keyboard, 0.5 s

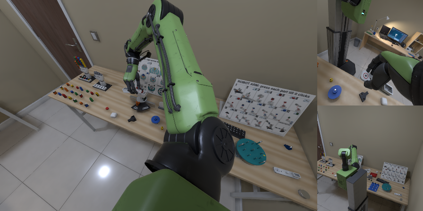R -126 409 459, 13 98 -13, -36 -8 -93, 25, tips 15 24 125, 24 64 125, 6 65 125, -10 43 56. Base. Head -58 50. Camera 701, 0 77 64, 100 0 0

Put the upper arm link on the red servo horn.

> d6 r2 s2 j1 x15 B 28 0 -0.2
